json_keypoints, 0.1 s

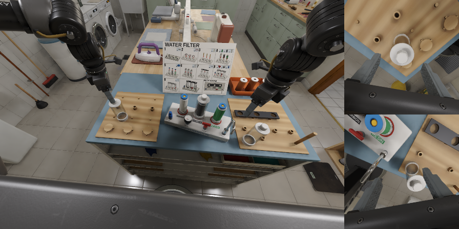R 452 -282 1099, 0 0 -100, 64 -77 0, 77. L 507 319 1071, 0 -1 -100, -87 -50 0, 77. Camera 123 7 1467, 59 5 -80, 9 -100 0
{"right": {"points": [451.6, -282.2, 1219.1, 421.3, -244.8, 1099.0, 482.9, -319.4, 1099.2]}, "left": {"points": [507.2, 319.7, 1190.6, 465.2, 295.0, 1070.8, 549.0, 343.2, 1070.4]}}

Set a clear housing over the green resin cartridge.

{"right": {"points": [438.5, -311.7, 1215.6, 396.4, -287.5, 1095.7, 480.5, -335.4, 1095.5]}, "left": {"points": [507.7, 319.1, 1190.8, 465.7, 294.5, 1070.9, 549.5, 342.7, 1070.7]}}
